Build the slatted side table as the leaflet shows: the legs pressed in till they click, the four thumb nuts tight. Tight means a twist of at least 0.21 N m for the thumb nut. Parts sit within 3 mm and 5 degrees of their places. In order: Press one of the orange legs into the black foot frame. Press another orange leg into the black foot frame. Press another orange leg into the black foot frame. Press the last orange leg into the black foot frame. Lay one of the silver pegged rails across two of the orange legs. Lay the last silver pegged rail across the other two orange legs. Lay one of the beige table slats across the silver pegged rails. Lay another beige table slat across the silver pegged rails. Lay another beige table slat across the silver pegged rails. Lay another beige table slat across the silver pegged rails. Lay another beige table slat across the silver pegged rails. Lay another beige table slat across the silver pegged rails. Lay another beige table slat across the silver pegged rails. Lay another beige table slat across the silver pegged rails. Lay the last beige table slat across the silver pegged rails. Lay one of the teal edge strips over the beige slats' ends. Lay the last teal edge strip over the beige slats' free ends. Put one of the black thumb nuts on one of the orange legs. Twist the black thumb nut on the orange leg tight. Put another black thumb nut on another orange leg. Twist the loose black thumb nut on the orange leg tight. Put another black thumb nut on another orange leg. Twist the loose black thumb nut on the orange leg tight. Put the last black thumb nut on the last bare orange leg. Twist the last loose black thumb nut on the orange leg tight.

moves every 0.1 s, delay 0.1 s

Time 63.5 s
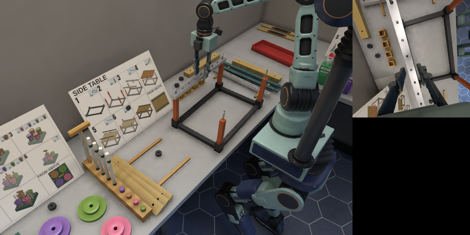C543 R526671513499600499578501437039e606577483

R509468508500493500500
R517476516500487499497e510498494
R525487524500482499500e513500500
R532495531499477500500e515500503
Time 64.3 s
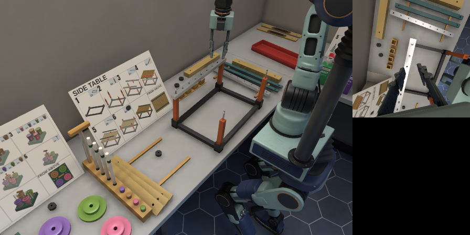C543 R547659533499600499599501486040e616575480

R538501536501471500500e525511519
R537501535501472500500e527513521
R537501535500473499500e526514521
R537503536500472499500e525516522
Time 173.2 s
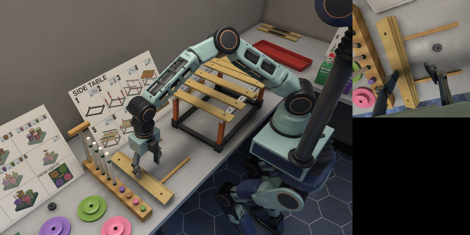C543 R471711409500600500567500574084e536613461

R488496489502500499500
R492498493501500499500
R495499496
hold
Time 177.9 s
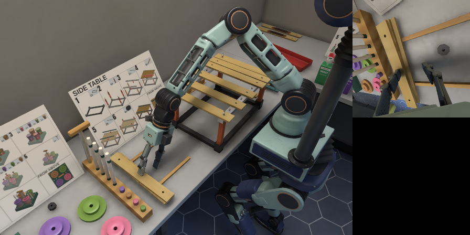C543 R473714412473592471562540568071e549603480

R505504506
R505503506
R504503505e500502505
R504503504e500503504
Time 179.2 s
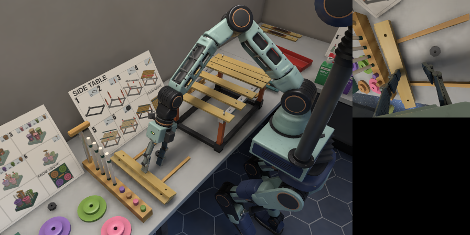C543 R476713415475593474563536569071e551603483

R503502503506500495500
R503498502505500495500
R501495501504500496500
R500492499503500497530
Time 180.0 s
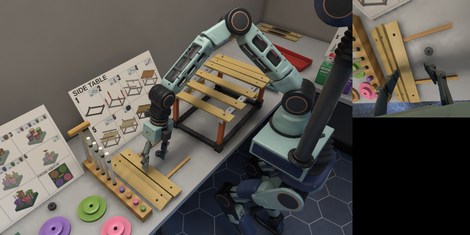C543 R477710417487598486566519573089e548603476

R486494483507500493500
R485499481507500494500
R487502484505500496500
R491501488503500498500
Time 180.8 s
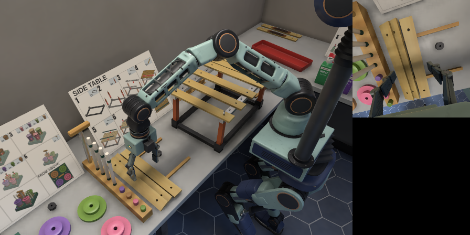C543 R469707406500600500567500574100e536613458

hold
hold
hold
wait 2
R502501502497500503460
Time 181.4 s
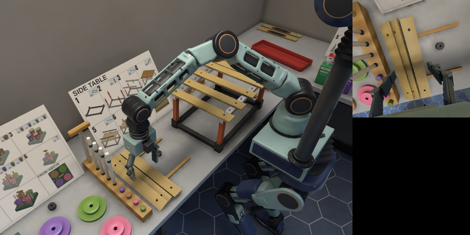C543 R469707406500600501567500574100e536613458

R505502506495499505460e510489522
R508502510492499507460
R509504512490500509460
R511503513489500510460
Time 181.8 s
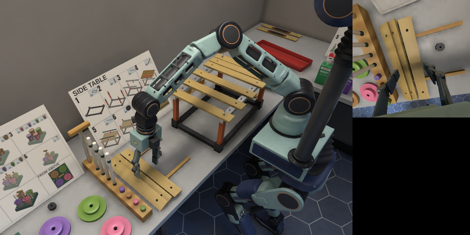C543 R471709409492599492566512574073e540609465

R511503512489500509470
R507505509492500506500
R504508506495500504500
R502511502497500502500
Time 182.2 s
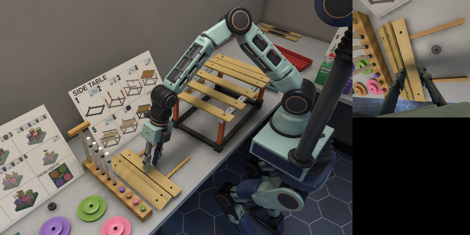C543 R475710414480596479564530571036e549602478

R502512501
R501510500
R501507500
R502505503
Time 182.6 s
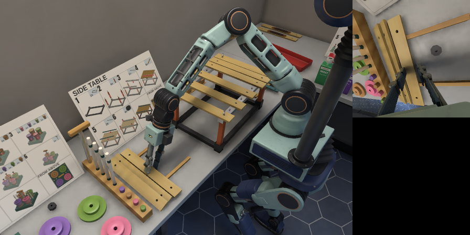C543 R475715414479595477564532570036e549603479

R504503505
R506502507
R507502508
R507502508
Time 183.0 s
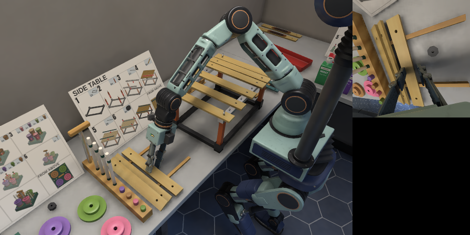C543 R477715416478595476563532570037e550602480

R506502507
R505501507
R505499506502500498515e502501504
R503495503503500497500e499501500
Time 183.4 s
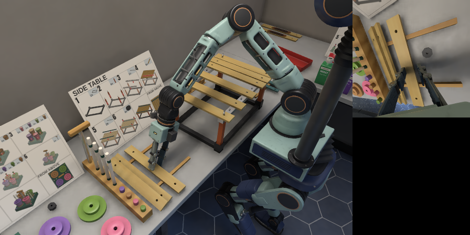C543 R479715419478595477564532570036e552601482

R499491499505500496500
R496491496507500493500
R495493495509500491500
R494495495510500490500
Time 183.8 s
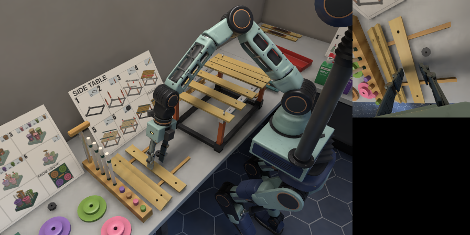C543 R478712418488598487566518573052e548603477

R495495495510500492500
R496495496508500494500
R498497497505500496500
R499498499503500497500
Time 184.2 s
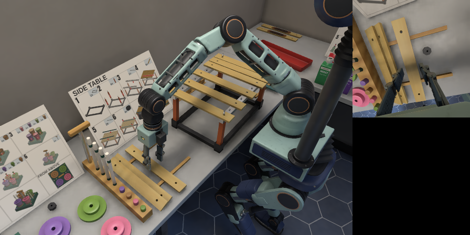C543 R477710416498600497567504574052e543606469

R499499499
R499500499501500500500
hold
R500500500
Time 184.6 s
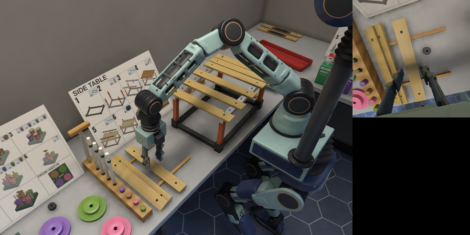C543 R477710416499600500567501574052e542607467

hold
hold
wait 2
R500505500
R500510501
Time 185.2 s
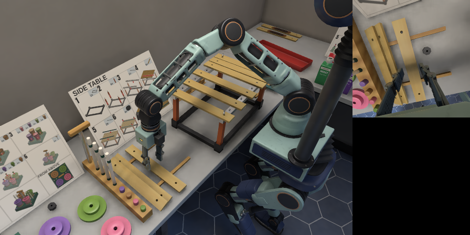C543 R477709416499600500567501574052e542607467

R500511501
R500508501
R500506500
R500504500
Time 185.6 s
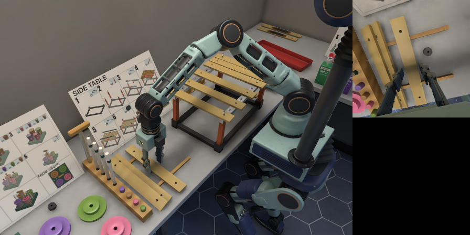C543 R477713416499600500567501574052e541609467

hold
hold
R500500500500500500460
R500500500500500500460
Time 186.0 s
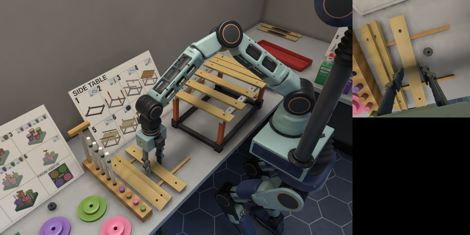C543 R477715416499600500567501574052e540609467

R500500500500500500460
R500500500500500500460
R500500500500500500490
R500500500500500500490
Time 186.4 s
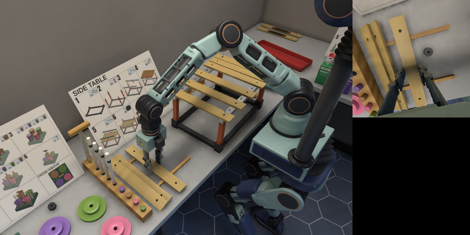C543 R477715416499600500567501574040e540609467

R500500500500500500490
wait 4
Re498505505
Re496509509
R500500500e495510511
R500496500e497506508
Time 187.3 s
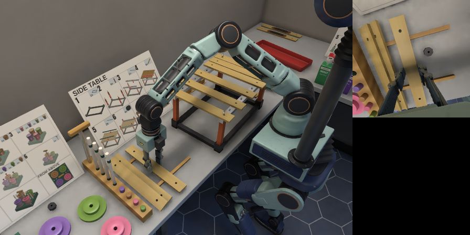C543 R477715416499600500567501574040e540611469

R500488500e503496501
R500475500
R500462500
R500453501
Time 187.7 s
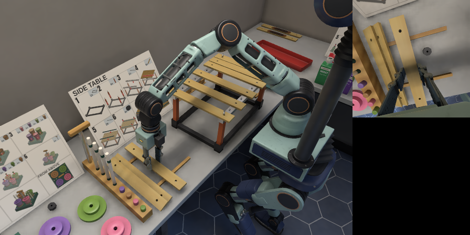C543 R477709416499600500567501574040e541610470

R500447500e512484498
R502446502e513485499
R507449508e516483501
R513452515e522479505
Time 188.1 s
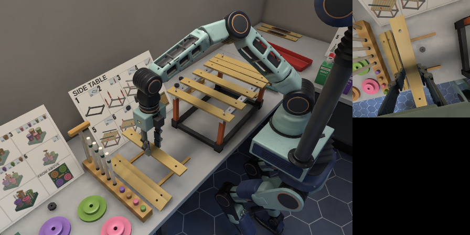C543 R477687417499600500567501574040e547602470

R521458522e528476511
R528465530e535475515
R532474535501499499500e540476516
R534479537e543477515
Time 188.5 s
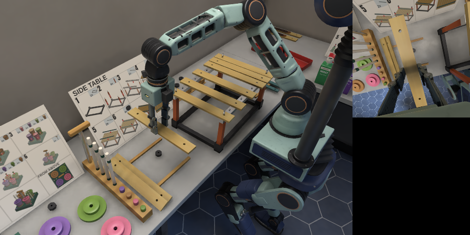C543 R487667428499600499567501574040e565589477

R536484539
R536489540e546482511
R537492541500499499500e547486510
R537494541e547487506
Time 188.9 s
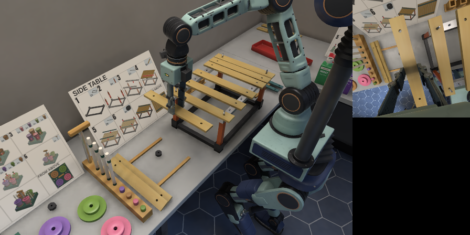C543 R500661442498600500566501575040e581582480

R537496540e544491507
R537498539501499498500e540498513
R537499541e540503520
R538499542e540508525
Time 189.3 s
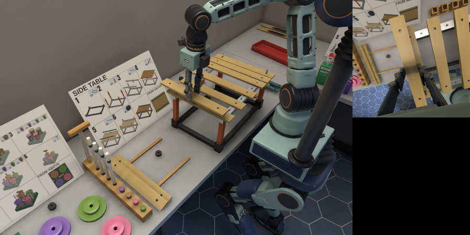C543 R516659460499600500565501576040e601578484

R538499542500499499500
R537500541
R538500541
R538500541
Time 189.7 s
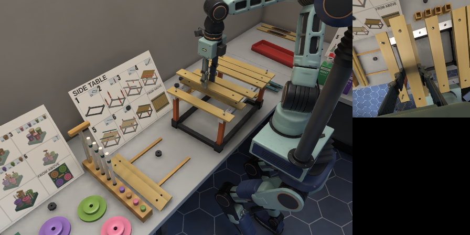C543 R532659478499600500564501577040e619583496

R537500541500499499500
R535502539
R531507534
R524511526501500500500
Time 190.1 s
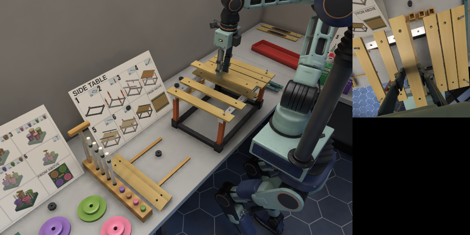C543 R548659495499600499563501577040e637591503

R514512517
R507511509
R502509503
R501506502
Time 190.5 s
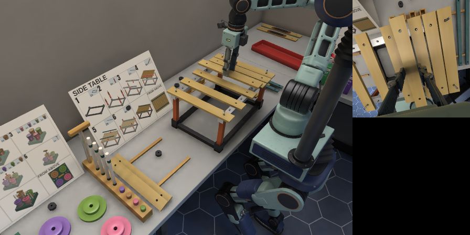C543 R555664503499600500563500577040e644596505

hold
hold
hold
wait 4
R500500499
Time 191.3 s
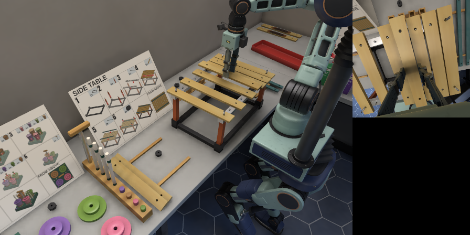C543 R556665504499600500563500577040e644596505

R500502499
R500504500499499499500
R501505500
R500505500
R501505499e500503503
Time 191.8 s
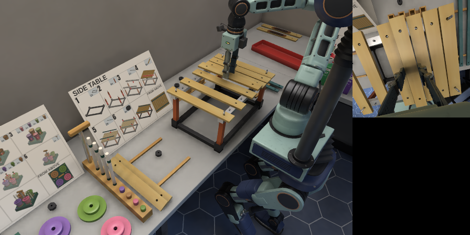C543 R556667503500600499563500578040e644596506

R500504500
R500503500
R500503500
hold
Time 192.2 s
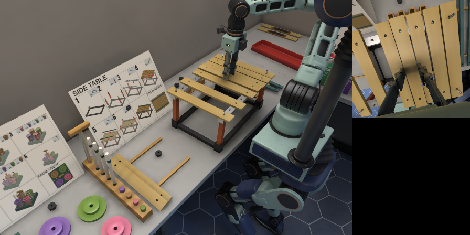C543 R556669503500600499563500578040e644597507

hold
R500501500
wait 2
R500501500500500500514
R500501500500500500509
hold
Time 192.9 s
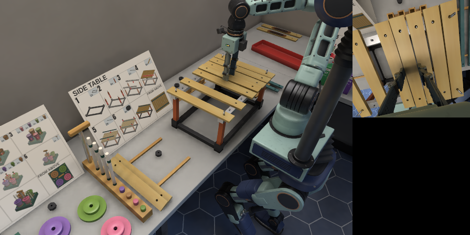C543 R556669503500600499563501578043e644597507

hold
R500499500
R500492500
R497486497
